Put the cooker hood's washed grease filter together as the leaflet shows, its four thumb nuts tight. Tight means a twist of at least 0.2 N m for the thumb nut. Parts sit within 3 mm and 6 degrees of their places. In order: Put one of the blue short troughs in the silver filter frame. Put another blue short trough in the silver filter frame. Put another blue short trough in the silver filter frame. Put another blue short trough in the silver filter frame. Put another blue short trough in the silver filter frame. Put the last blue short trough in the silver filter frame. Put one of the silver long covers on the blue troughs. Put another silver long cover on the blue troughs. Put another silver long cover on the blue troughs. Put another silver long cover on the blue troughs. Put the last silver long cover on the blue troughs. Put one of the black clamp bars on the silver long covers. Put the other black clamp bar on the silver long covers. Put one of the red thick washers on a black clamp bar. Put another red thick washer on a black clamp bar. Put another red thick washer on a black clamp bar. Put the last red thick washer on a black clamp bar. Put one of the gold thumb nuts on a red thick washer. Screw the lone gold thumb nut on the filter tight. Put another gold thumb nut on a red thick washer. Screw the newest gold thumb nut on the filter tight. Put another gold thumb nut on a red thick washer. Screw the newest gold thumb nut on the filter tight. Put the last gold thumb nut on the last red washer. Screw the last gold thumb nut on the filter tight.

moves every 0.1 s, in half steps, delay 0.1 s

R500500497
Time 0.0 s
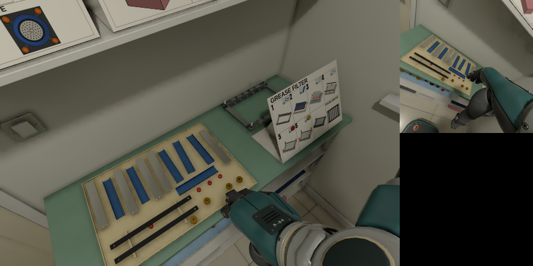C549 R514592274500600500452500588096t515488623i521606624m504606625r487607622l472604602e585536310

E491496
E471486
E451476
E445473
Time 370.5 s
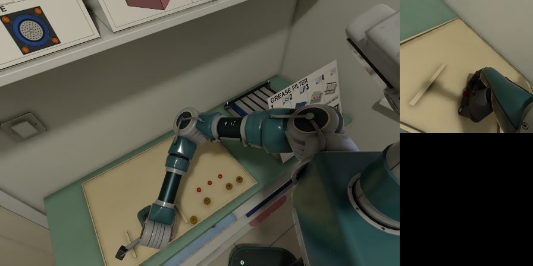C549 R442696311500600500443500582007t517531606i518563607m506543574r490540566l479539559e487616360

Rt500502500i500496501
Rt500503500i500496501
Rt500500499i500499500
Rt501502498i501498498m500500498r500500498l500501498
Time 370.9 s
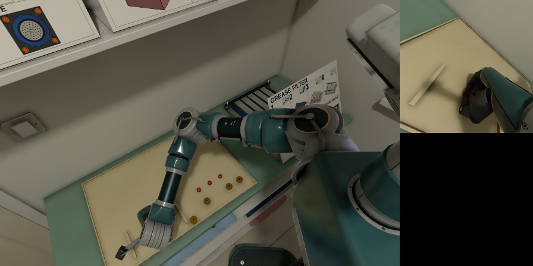C549 R442696311499600500443500582005t517532607i518559608m507543574r490540566l479539559e487616360

Rt501503498m500500497r500500497l501500497
R502498498t500504499i500497499m500500497l501500497
Rt500503499m500500497r500500497l501500498
Rm500500497r500500497l500500498
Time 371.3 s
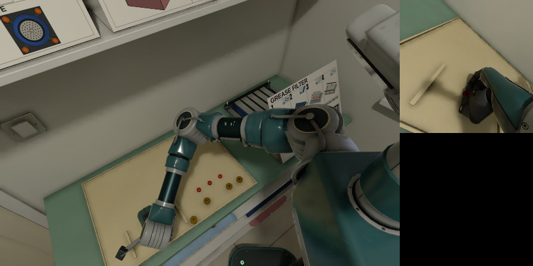C549 R442696311500600500443500582004t518532606i518560607m507543571r490540563l479539557e487616360

R502498498m500500497l500500498
R502496498m500500497r500501497l500500498
R502494498
R502490500i501496498m500501498r500501498l500501498
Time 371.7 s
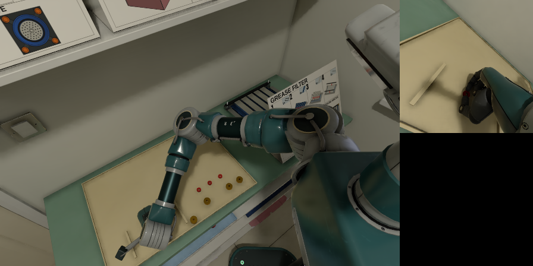C549 R442696311500600500443500582004t518533606i518560608m507543567r490541559l479539554e487616360

R502486500
R502482498
R500482498m500500499r500501499l500501499
R500486498
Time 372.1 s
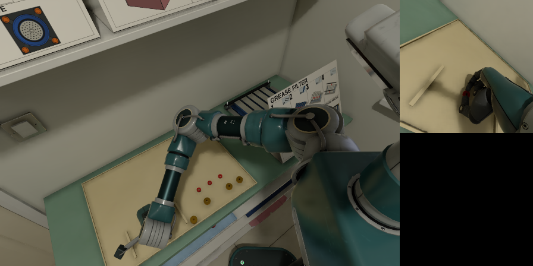C549 R443693311500600500443500582004t518533606i518560607m507544565r490541558l479540553e487615361

R502492498
hold
hold
hold
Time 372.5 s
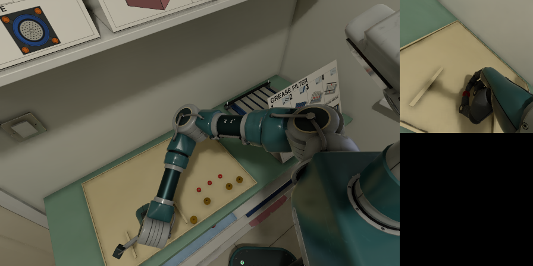C549 R442691311500600500443500582004t518533606i518560607m507544565r490542557l478541552e487614361

R504484502
R506468508
R514460528
R523462548500502500500
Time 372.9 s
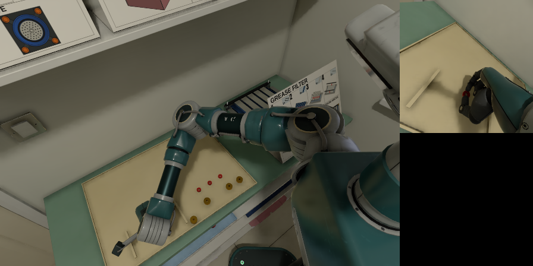C549 R443687312500600500443500582004t518533606i519559607m507544565r490542557l478541552e487612363

R529474568500504500500
R533486575500506500500
R537494579
R537494579500504500500
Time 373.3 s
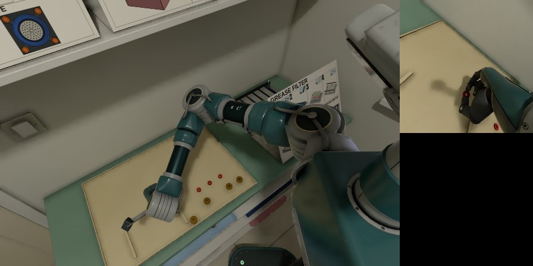C549 R449683327499600500446500584004t518533606i519559607m507544565r490542557l478541552e495607375

R537492579500506500500
R537490579502506498500
R537490577502504498500
R533490577500504500500
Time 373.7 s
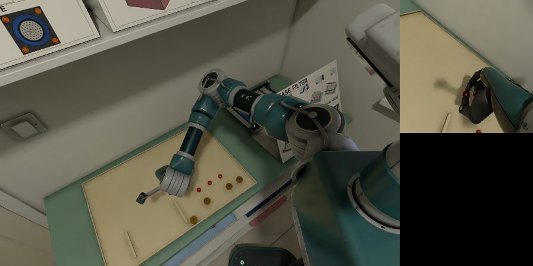C549 R457681345500600500449500586004t518533606i519559607m507544565r490542557l478541552e507602387

R535492577500506500500
R537492577500506500500
R537492579502504500500
R537492581502504500500
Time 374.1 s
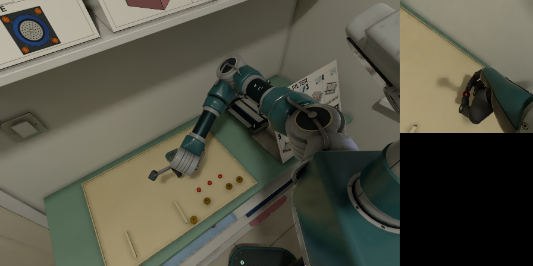C549 R465679362500600500452500588004t518533606i519559607m507544565r490542557l478541552e522597397

R537492581500506500500
R537490581500506500500
R537490581500506500500
R537492581
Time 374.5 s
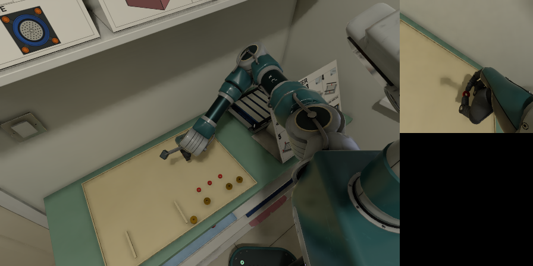C549 R472678379500600500455500589004t518533606i519559607m507544565r490542557l478541552e538590402

R539492581500504500500
R539492579502506502500
R543496577502508502500
R547500575500508500500
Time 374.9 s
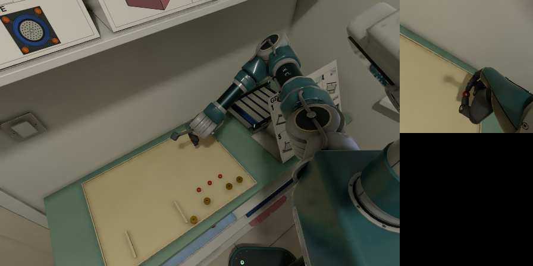C549 R480677397500600500459500591004t518533606i519559607m507544565r490542557l478541552e553584404

R549502573500508500500
R549502573500510500500e548482497
R549502573500510500500e546486495
R549502575500510500500
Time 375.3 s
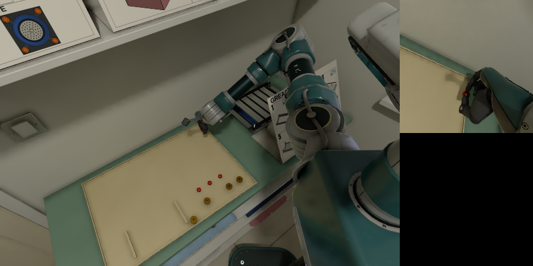C549 R491677413500600500465500594004t518533606i519559607m507544565r490542557l478541552e564579404

R551504573502508500500
R551506571502508500500
R551502571500510500500
R551500575500510500500
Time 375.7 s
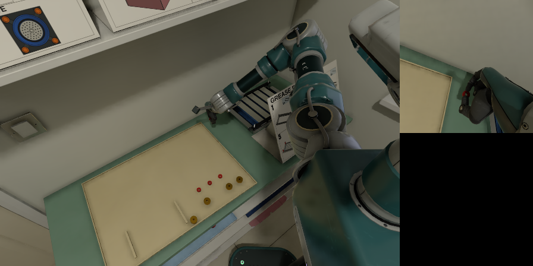C549 R501679429500600500471500596004t518533606i519559607m507544565r490542557l478541552e571576402

R549500575502510500500
R549502573502508500500
R547502573500508500500e508500498
R547502573500510500500
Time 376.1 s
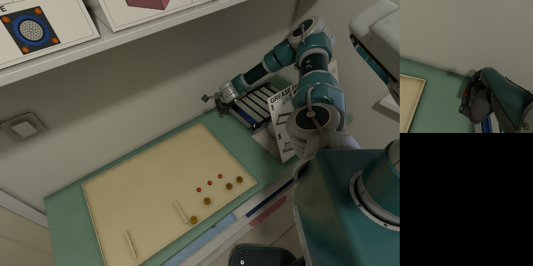C549 R512679445500600500477500597004t518533606i519559607m507544565r490542557l478541552e575573401

R545504573502510502500
R543506569502508500500
R529508554
R515506534
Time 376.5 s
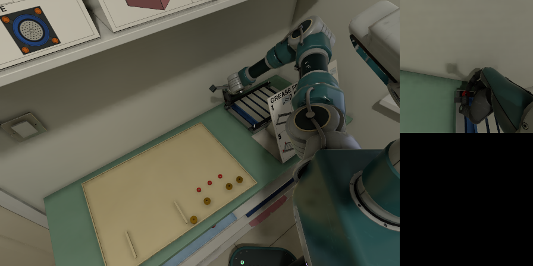C549 R521681461500600500484500599004t518533606i519559607m507544565r490542557l478541552e575573401

R504504512
hold
hold
R500498498
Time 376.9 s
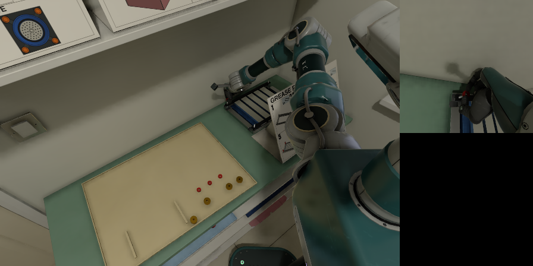C549 R522682464500600500483500599004t518533606i519559607m507544565r490542557l478541552e573574402

hold
R500502496
R498504492
R498506492
R498504494
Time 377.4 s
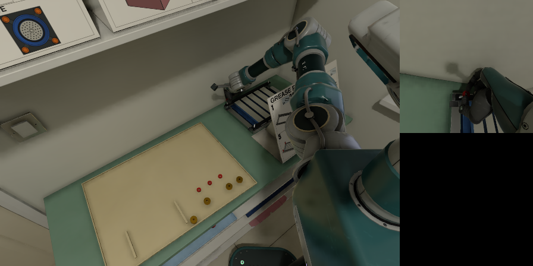C549 R522682464500600501484499599004t518533606i519559607m507544565r490542557l478541552e572574402

R500504496
R500504496
hold
hold
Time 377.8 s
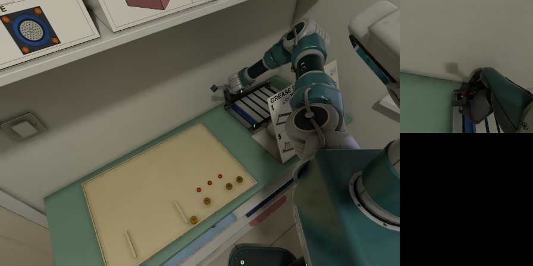C549 R522683463500600501484499599004t518533606i519559607m507544565r490542557l478541552e572575402

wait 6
R502500496
hold
R502502496
R500502496
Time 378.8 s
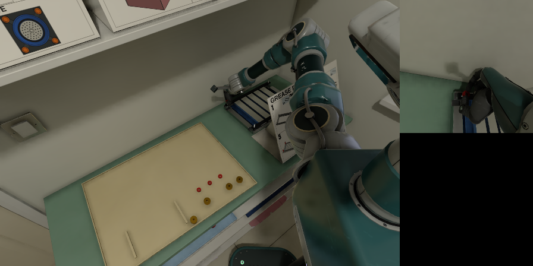C549 R522684463500600501484499599004t518533606i519559607m507544565r490542557l478541552e571575402

R500504498
R500504498
R500498496
R500494496
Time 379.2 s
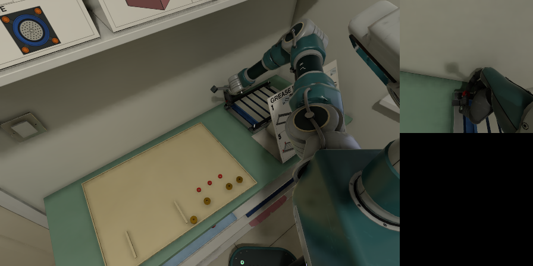C549 R522684463500600501484499599004t518533606i519559607m507544565r490542557l478541552e571575402

hold
hold
hold
Rt501503498i500498500
hold
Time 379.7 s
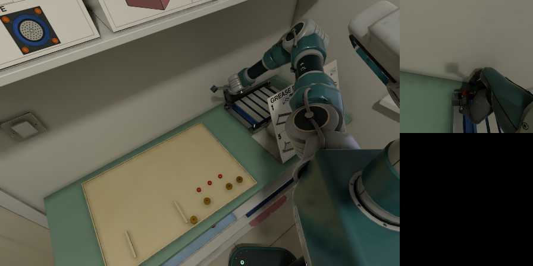C549 R522684463500600501484499599004t518533606i519559607m507544565r490542557l478541552e571575402

R502500498
R504500500t500504498i500496498
hold
hold
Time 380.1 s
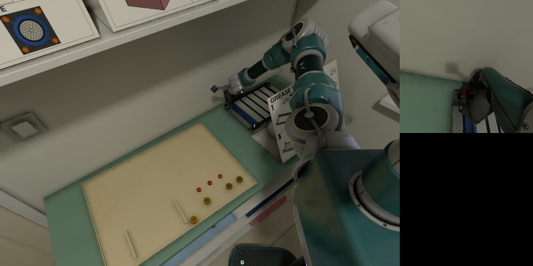C549 R522684464500600501484499599004t518533606i518560608m507544565r490542557l478541552e571575402

hold
hold
R500500498
R500502496
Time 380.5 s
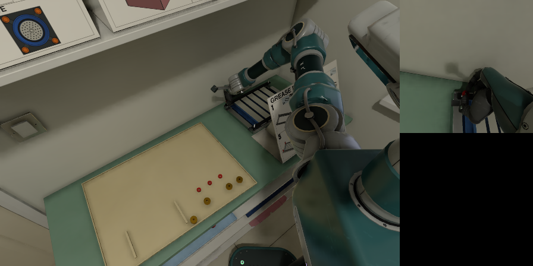C549 R522684464500600501484499599003t518533606i518560608m507544565r490542557l478541552e571575402

R500502496
R500504496
hold
R500502496
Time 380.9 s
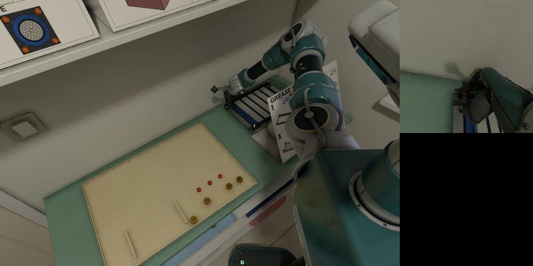C549 R522685464500600501484499599003t518533606i518560608m507544565r490542557l478541552e571576402

Rt500503499i501495498
hold
hold
R500500496
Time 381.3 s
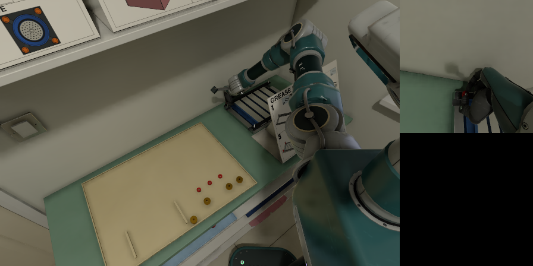C549 R522685463500600501484499599004t518533606i518559608m507544565r490542557l478541552e570576402

R500502496
R500506496
R498508496
R498508496
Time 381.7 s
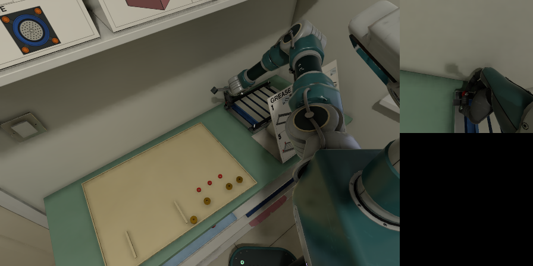C549 R522686463500600501484499599004t518533606i518559608m507544565r490542557l478541552e570576402

hold
hold
hold
Rt500502499i501497498
